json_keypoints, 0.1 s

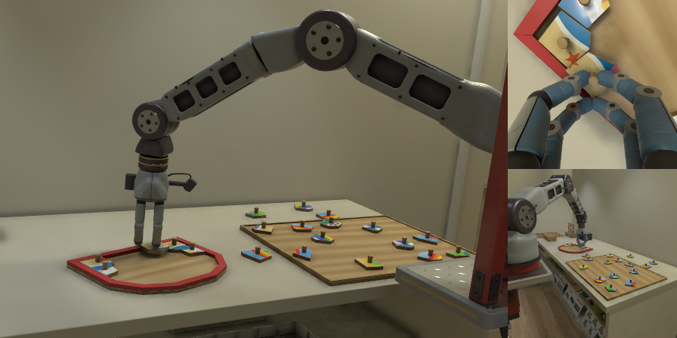R 811 494 36, 4 0 -100, -93 37 -4, 6, tips 19 -9 147, 18 13 146, -18 5 145, -18 -6 146. Camera -451 1001 478, 84 -50 -20, -49 -87 9
{"arm": {"points": [806.1, 494.8, 156.3, 823.0, 489.6, 36.9, 799.1, 499.3, 35.9], "thumb": [19.0, -9.0, 147.2], "index": [18.4, 12.9, 146.4], "middle": [-18.4, 5.5, 145.3], "ring": [-18.4, -5.6, 145.6]}}

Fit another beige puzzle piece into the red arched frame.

{"arm": {"points": [807.1, 492.5, 151.7, 821.3, 488.4, 32.2, 802.8, 495.9, 31.4], "thumb": [18.9, 1.4, 143.2], "index": [18.4, -4.4, 138.7], "middle": [-18.4, -7.0, 139.4], "ring": [-18.4, 7.1, 139.5]}}
